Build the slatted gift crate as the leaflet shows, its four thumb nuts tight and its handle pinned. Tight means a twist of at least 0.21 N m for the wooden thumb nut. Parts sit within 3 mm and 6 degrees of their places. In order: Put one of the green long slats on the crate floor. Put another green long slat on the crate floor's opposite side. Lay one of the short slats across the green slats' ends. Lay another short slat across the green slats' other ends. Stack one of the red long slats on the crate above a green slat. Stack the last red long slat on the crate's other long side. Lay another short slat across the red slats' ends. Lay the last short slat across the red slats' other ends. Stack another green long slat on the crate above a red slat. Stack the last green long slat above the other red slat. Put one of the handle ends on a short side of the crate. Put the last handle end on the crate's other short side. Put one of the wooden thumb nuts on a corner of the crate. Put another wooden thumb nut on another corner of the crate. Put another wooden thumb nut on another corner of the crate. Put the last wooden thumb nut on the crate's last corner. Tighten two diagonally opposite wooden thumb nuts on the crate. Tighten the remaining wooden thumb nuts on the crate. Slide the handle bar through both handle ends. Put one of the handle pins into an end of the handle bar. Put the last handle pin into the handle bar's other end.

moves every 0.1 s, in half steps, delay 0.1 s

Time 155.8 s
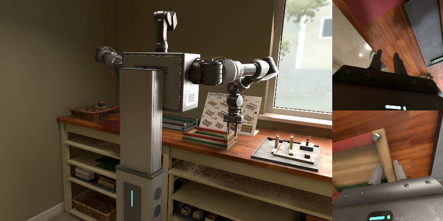C511 R603612641500600500585500447033e630507600 L444578722500600500597500522033e391493700

E384500
E417500
hold
hold
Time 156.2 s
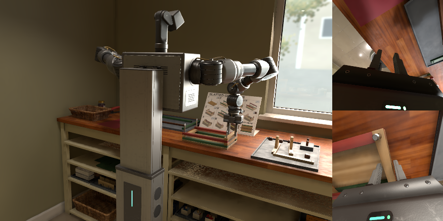C511 R603612641500600500585500447033e630507600 L444578722500600500597500522033e391493700

hold
hold
hold
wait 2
R503480500
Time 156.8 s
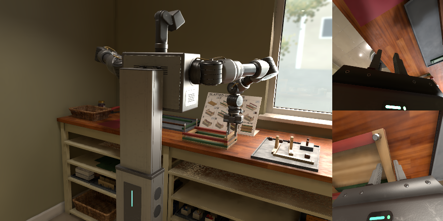C511 R603612641500600500585500447033e630507600 L444578722500600500597500522033e391493700

R505460496500502500504
R518450486500510500500e513460472
R532456469500522500500e520466455
R557472447500538500497e533480430
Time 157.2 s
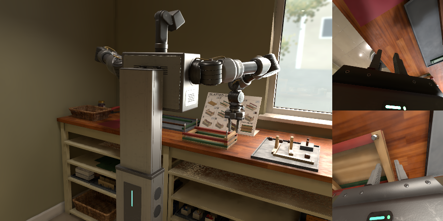C511 R604606640500600500583500445037e631503597 L444578723500600500597500522033e391493700

R578486432500552500500
R590500422500558500500e544520389
R594506417500560500500
R590512415500560500500
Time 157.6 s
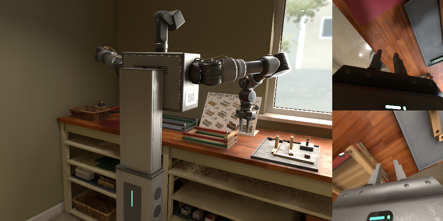C511 R617602629500600500563500422034e638501581 L444578722500600500597500522033e391493700

R586512421500558500500
R571514431500550500500
R561512442500542500500
R552512454498536499500
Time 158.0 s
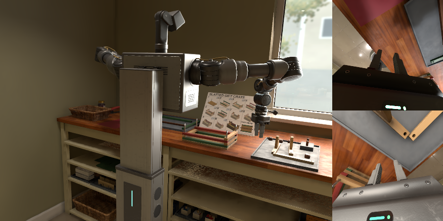C511 R634605613500600500529500404034e643506561 L444577722500600500597500522033e391494700

R553512457498534499500
R563512446500542500500e500506451
R577512430500552500500
R586514421500556500500
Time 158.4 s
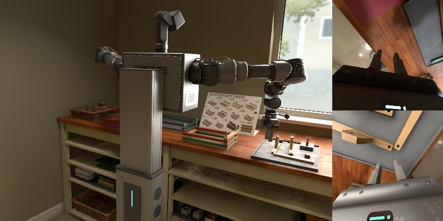C511 R647607602499600500499500400034e643508551 L444578723500600500597500523033e391493700

R589518416500558500500
R591518420500560500500
R589518423498558499500
R578520435498550499500
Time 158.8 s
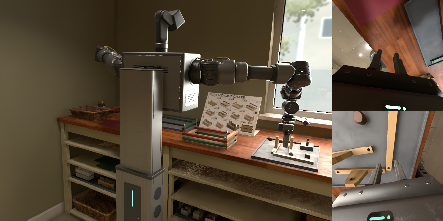C511 R664611587499600500461500408034e643511539 L444577722500600500597500522033e391493700

R564522445500540497500
R536524467501524498500
R514524483
R501516496
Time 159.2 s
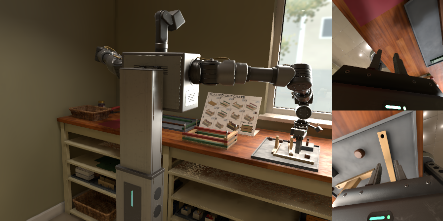C511 R675615577499600500440500420034e642513536 L444578722500600500597500522033e391493700

hold
hold
R497500500
hold
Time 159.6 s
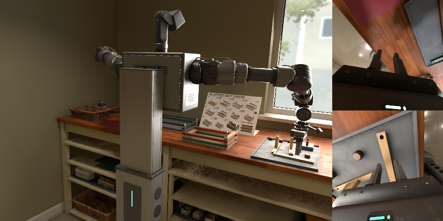C511 R675616577500600500440500420034e642514536 L444578723500600500597500523033e391493700

R500506500
R500518500
R499528502
R499534502
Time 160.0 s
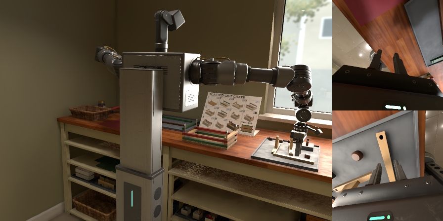C511 R674619577500600500441500420034e642515537 L444578722500600500597500522033e391493700

R500534500
R499530502
R497520500
hold
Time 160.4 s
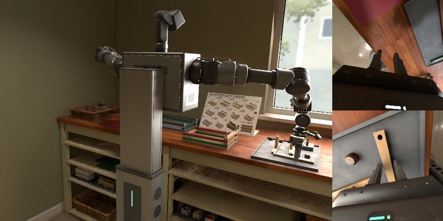C511 R674624577499600500441500420034e642518539 L444578722500600500597500522033e391493700

hold
R500500500
R500500500500500500466
hold
hold
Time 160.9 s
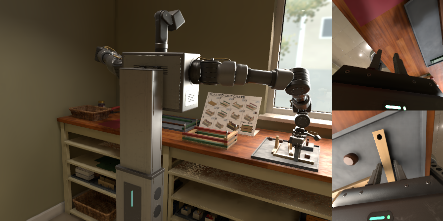C511 R674625578500600500441500420034e642519540 L444578722500600500597500523033e391493700

hold
hold
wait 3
R502476501
R498450503
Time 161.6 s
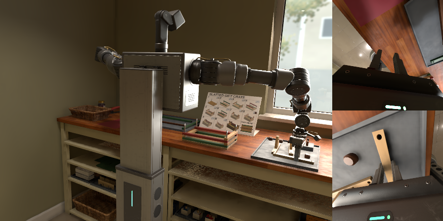C511 R674625578500600500441500420021e642519540 L444578722500600500597500522033e391493700

R485418514500494500500
R466402527500488500500
R444404544500480500500
R425420560499474502500
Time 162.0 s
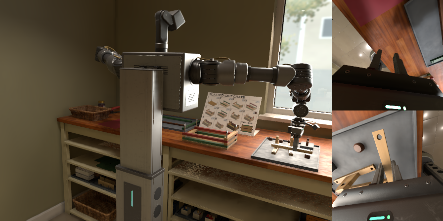C511 R672612580500600501443501418021e642513535 L444578722500600500597500522033e391493700

R411438567499470502500
R403448571499466502500e503474537
R400460571499464502500e505474548
R400468571499464502500e505476562
